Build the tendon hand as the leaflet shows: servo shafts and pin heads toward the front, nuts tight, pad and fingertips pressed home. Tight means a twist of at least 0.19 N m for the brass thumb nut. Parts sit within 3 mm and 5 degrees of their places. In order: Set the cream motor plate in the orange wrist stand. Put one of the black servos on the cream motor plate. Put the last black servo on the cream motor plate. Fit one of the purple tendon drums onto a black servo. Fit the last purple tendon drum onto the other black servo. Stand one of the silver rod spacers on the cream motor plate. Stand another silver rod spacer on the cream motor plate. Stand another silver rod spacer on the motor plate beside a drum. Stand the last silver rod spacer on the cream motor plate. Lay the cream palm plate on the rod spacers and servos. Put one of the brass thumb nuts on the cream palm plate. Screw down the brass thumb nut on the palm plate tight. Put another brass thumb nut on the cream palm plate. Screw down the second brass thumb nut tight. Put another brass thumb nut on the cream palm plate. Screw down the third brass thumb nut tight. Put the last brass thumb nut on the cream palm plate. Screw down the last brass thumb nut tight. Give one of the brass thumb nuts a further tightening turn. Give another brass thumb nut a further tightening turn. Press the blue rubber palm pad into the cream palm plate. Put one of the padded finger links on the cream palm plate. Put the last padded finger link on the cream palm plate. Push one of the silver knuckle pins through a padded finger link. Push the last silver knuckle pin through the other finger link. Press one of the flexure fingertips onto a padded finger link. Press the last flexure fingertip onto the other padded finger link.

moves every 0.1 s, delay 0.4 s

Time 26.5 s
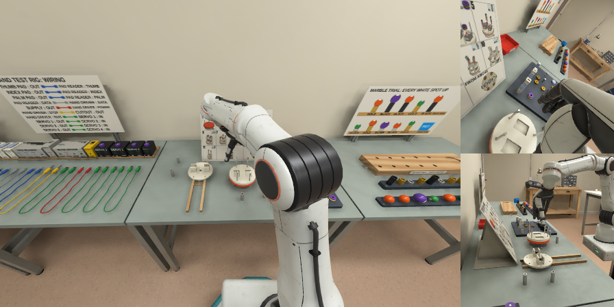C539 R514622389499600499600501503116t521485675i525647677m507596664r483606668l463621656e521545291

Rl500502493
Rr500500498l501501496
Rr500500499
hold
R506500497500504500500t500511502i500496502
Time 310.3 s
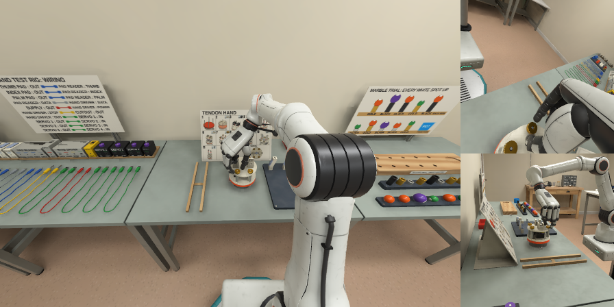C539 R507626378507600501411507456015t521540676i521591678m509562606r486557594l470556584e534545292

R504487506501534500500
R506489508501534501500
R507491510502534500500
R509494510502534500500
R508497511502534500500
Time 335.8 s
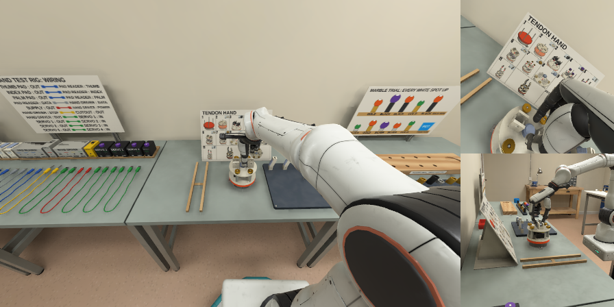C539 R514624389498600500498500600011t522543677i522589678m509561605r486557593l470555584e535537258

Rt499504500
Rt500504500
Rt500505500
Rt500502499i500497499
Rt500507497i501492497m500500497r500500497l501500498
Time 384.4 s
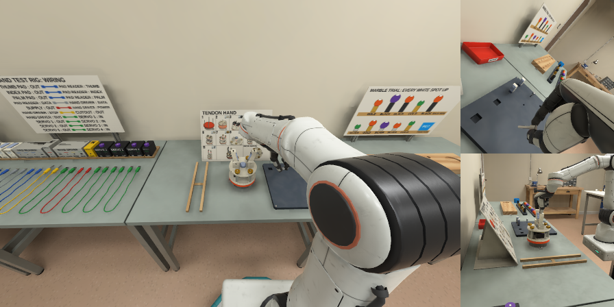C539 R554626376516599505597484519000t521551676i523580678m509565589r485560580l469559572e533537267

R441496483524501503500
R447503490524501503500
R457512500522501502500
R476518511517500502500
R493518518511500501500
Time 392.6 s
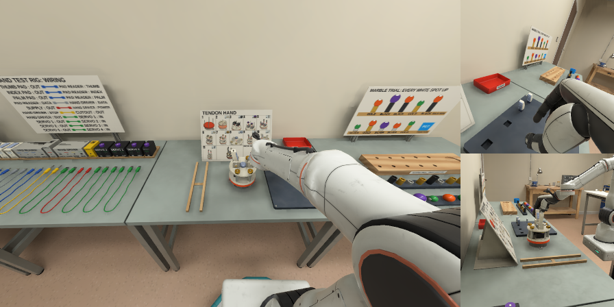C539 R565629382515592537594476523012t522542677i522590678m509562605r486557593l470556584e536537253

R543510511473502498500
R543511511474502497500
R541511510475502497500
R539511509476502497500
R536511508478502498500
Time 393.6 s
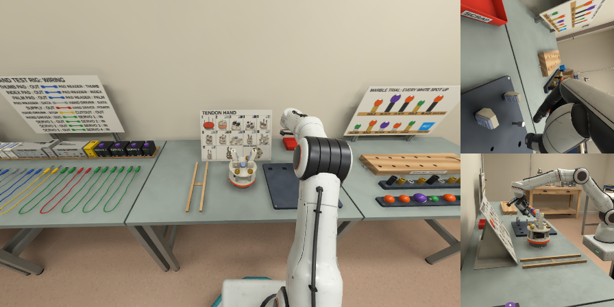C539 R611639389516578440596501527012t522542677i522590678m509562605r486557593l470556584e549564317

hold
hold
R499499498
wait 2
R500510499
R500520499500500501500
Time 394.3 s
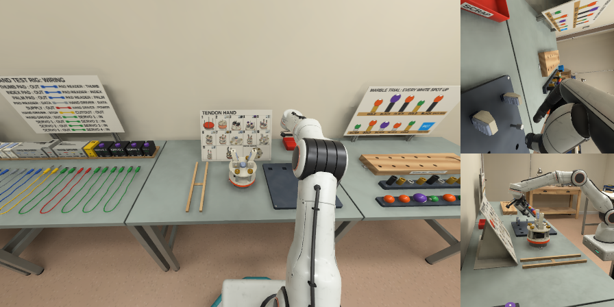C539 R611639389517578439596500528012t522542677i522590678m509562605r486557593l470556584e549564318

R500523498
R501517498
R500509499
R500503499
hold
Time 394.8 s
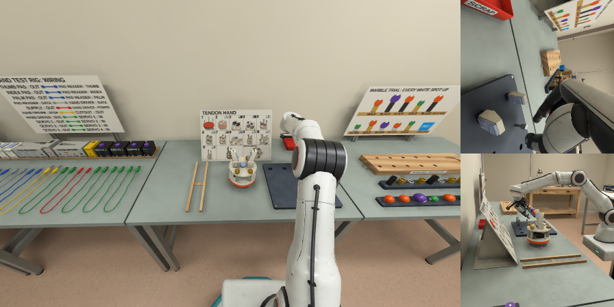C539 R611643389517578439596501528012t522542677i522590678m509562605r486557593l470556584e549565318

hold
hold
Rt500507499i501495500
hold
Ri500495500
Rt500503500i500495500
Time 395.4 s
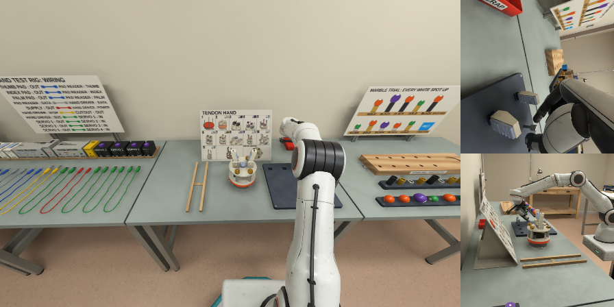C539 R611648388517578439596501528012t522542677i522590678m509562605r486557593l470556584e549566319

Rt499503500i500495500
Ri501495500
Rt500499500i500499500
Rt501503499i501496498m500500499r499500499l500500499
Rt501507498i501493497m500500495r499500496l500500496
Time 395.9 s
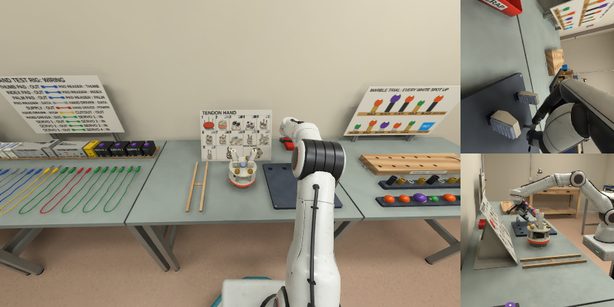C539 R611648388517578439596501528002t522550676i522583678m509562605r486557593l470556584e549566319

Rt501510497i501491497r500500496l501500496
Ri501492498m500500495r500500496l501501496
Rm500500496r500500496l501501496
R499495499m500500496r500501496
R499488498m500500496r500501496l500501497
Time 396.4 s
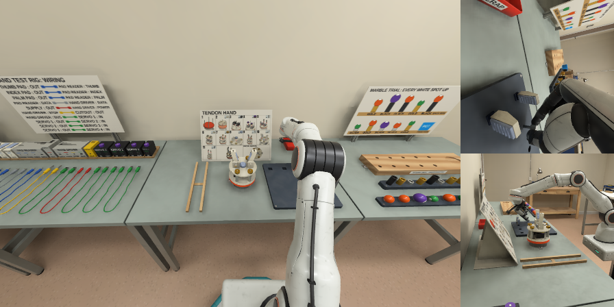C539 R611648388517578440596501528000t522550676i523580678m509562601r486557590l470556581e549566319

R499482498m500500496r500501496l500501497
R500479499m500500496r500501496l500501497
R501483500m500500496r500501496l500501497
Rm500500496r499501497
hold
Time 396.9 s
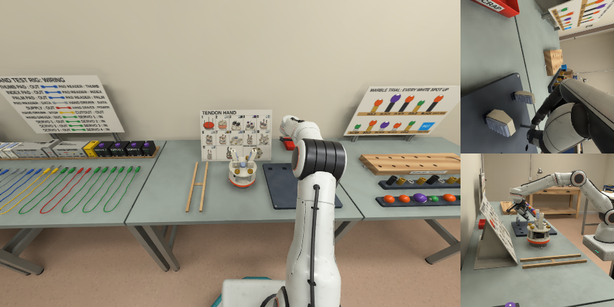C539 R611645388517578440596501528000t522551676i523580678m509563596r486558585l470557577e549565318

Rm500501497r499502499l500501499
hold
R492496496504501500500
R477492490512502501500
R463488485519502502500
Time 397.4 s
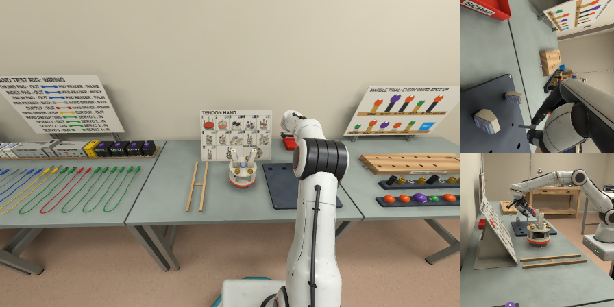C539 R611640388517578440596501528000t522551676i523580678m509563591r486559580l469559573e549564317

R455487482523503503500
R452487482524503504500
R451487481524503505500
R450487480525504505500
R449486480527504505500
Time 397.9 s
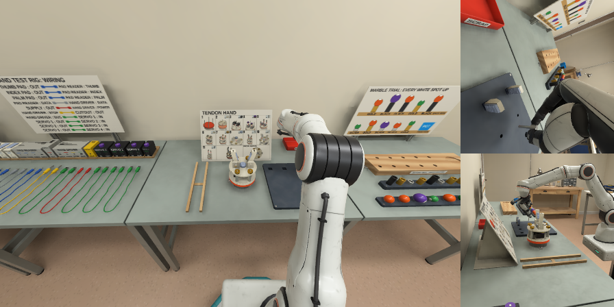C539 R599637385514589456597497525000t522551676i523580678m509564589r485560580l469560572e545554307

R446485480528504505500
R444485478528505505500
R441487476529505505500
R441488477529504506500
R443489479527503506500
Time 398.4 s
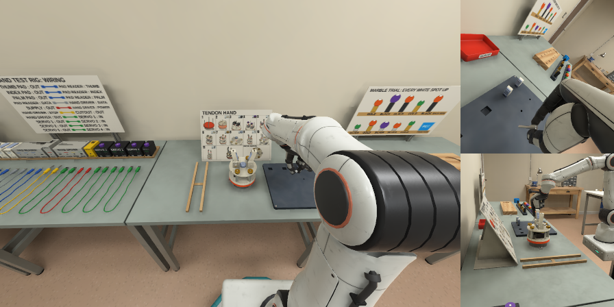C539 R568631377507599509598492516000t522551676i523580678m509564589r485560580l469560572e535537266

R446491483525503505500
R446494486525503505500
R450497491524503505500
R467506504519502504500
R484514514513501503500
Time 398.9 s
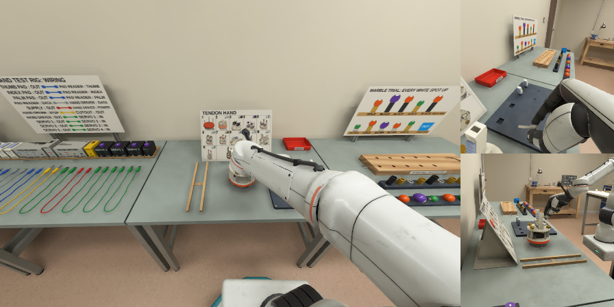C539 R540624369503584555600493505000t521551676i523580678m509564589r485560580l469560572e540538242

R495510512506500502500
R500502504t502508498r500501499
hold
hold
hold
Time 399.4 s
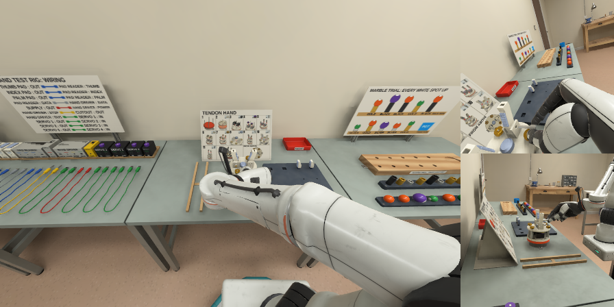C539 R521626371504559581600497498000t521551676i523580678m509564589r485560580l469560572e541537248

hold
hold
R501500501
hold
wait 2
R501500504498501500500
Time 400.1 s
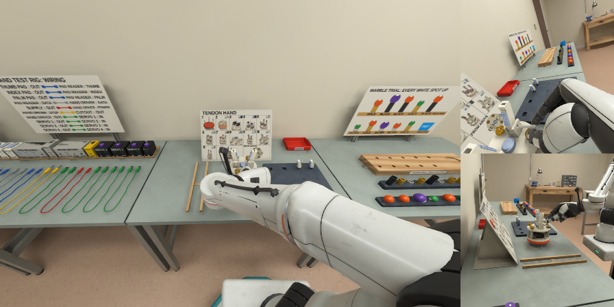C539 R521626371503559581600498498000t522551676i523580678m509564589r486561579l469560572e540537248

R501500507495503501500
R501499505
hold
hold
R500499500
R499500500
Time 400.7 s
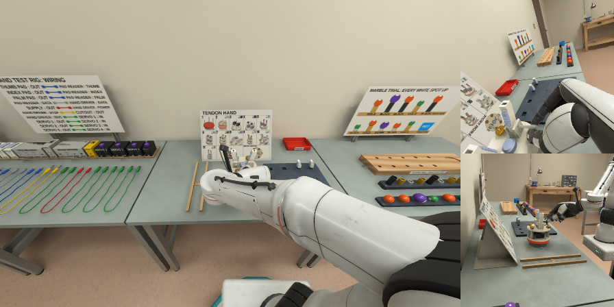C539 R521626373504562578600499496000t522551676i523580678m509564589r486561579l469560572e539537251

hold
R500501500
R501501500
R502500500
R503500500
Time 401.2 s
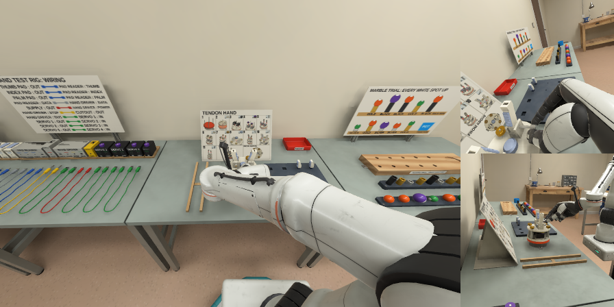C539 R521626373504563578600499496000t522551676i523580678m509564589r486561579l469560572e538537251

R502499502
R500499504
R500499503
R502498501
R501498499
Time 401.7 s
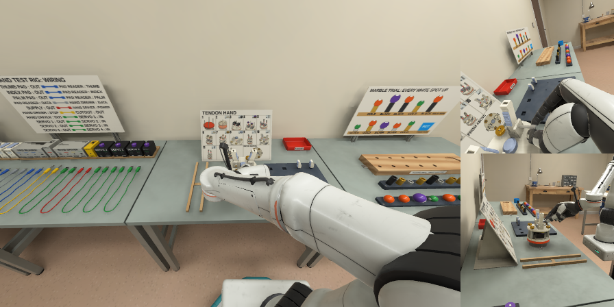C539 R522627374504562578600499496000t522550676i523580678m509564589r486561579l469560572e538537251

R499499499
R498500500
R499501500
R500502500
R501501500
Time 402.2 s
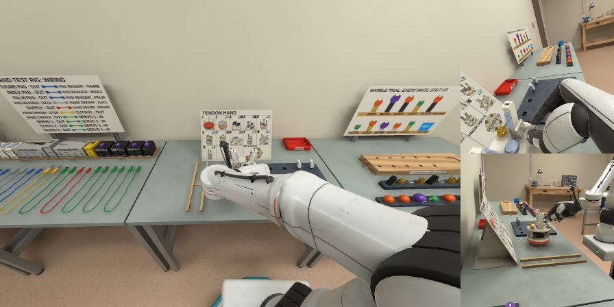C539 R522626375504563578600499496000t522550676i523580678m509564589r486561579l469560572e538537251

R502500500
R503499501
R502499502
R501498503
hold
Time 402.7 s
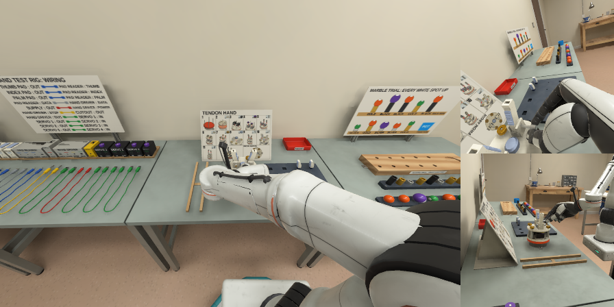C539 R521627375504562578600499496000t522550676i523580678m509564589r486561579l469560572e537537252

R500499500
hold
hold
R501499507
R501498513499501500500
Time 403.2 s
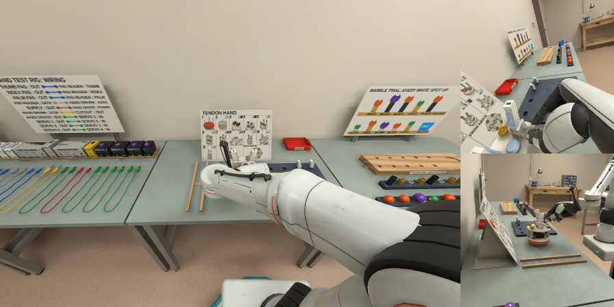C539 R522626376504563578600499496000t522550676i523580678m509564589r486561579l469560572e537537252

R500499514
R500499510
R501499506
Rt500507498i501492497
Rl501500500
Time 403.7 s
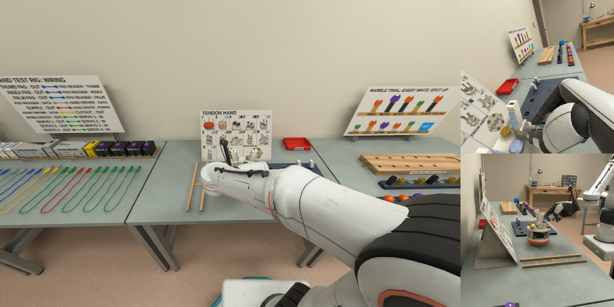C539 R522626379505563577600499495000t522550676i523580678m509564589r486561579l469560572e536536254

hold
hold
Rt500503499i500498499m500499503r500499503l501499503
Rt500496500i499506500m499497510r500498507l502497508
Rt500491501i498511501m499500511r500499510l501499508
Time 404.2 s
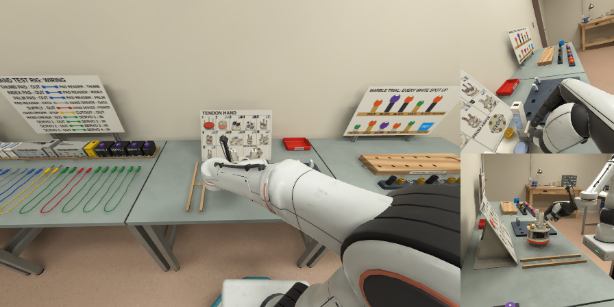C539 R522625381505563577600499495000t522553675i524577677m510564590r486561579l468559572e535537256

Rt500491501i498510501m499500509r500500509l502497508
Rm500499507r500499507l502499505
Rr500498505
Rl501500501
Rm499500500
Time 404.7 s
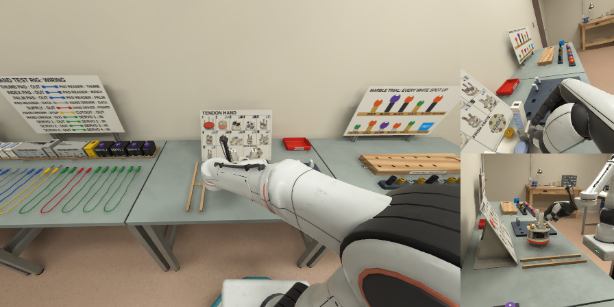C539 R522626381505563577600499495001t521550675i523583677m509562599r486559586l468557579e535536256

hold
hold
R500488488499500500500t500495500i499505500
R502478480497500500500
R518478489493499500500
R535487505489499500500
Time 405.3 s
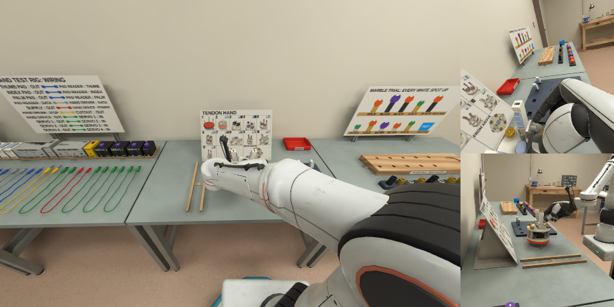C539 R522626381505563577600499495011t521543676i523589678m509562606r486557594l469555585e534536257

R545496515487499500500
R547503517487499500500
R547505518487499499500
R548504519487500499500
R549507520487500499500
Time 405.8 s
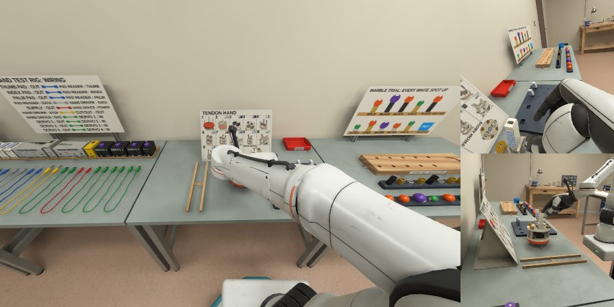C539 R534619379503574567600498497018t521539676i522594678m509562606r486557594l470555584e539537247

R550510520487500499500
R550510520488500499500
R550508520488500499500
R551505520488499499500
R552504521488499499500
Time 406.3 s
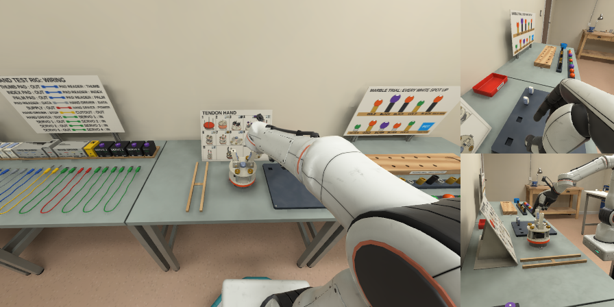C539 R557623387501588548600499500018t521539676i522594678m509562606r486557594l470555584e535536255

R550506520488499499500
R548509521488499499500
R547510521488500498500
R546509520488500498500
R540508517490499499500
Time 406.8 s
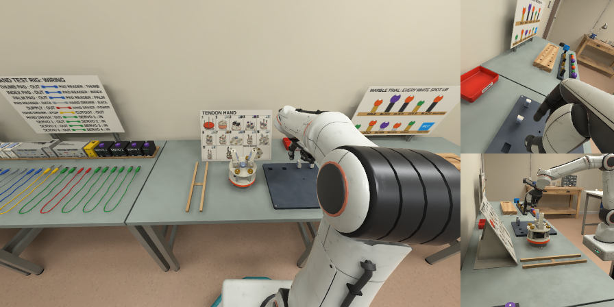C539 R586627398500597523600500502018t521539676i522594678m509562606r486557594l470555584e539540281

R531506513493499499500
R517502506497500499500
hold
hold
hold
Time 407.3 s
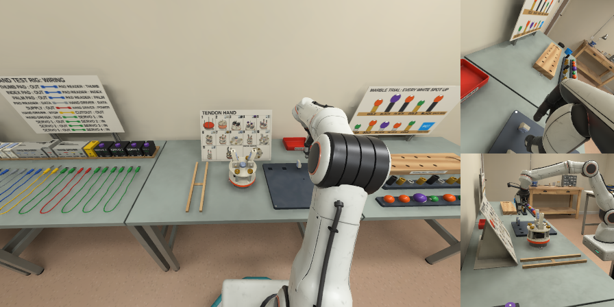C539 R608632406499600502600501504018t521539676i522594678m509562606r486557594l470555584e549552302

hold
hold
hold
R499499499
hold
